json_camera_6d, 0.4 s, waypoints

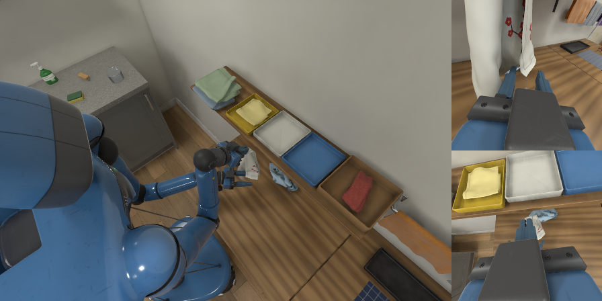R 74 -1 884, 63 -14 76, 67 59 -45, 2. L 110 137 1070, 99 6 12, 2 84 -54, 43. Base. Camera 1138, -9 -54 -84
{"right": {"position": [0.074, -0.001, 0.884], "rotation": [0.383, -0.798, -0.464, 0.674, 0.585, -0.450], "gripper": 0.002}, "left": {"position": [0.110, 0.137, 1.070], "rotation": [0.136, -0.535, -0.834, 0.015, 0.843, -0.538], "gripper": 0.043}, "base": [0.000, 0.000, 0.000]}

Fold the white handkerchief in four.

{"right": {"position": [0.074, -0.001, 0.884], "rotation": [0.383, -0.798, -0.465, 0.674, 0.586, -0.451], "gripper": 0.000}, "left": {"position": [0.114, 0.126, 1.057], "rotation": [0.136, -0.535, -0.834, 0.016, 0.843, -0.538], "gripper": 0.043}, "base": [0.000, 0.000, 0.000]}
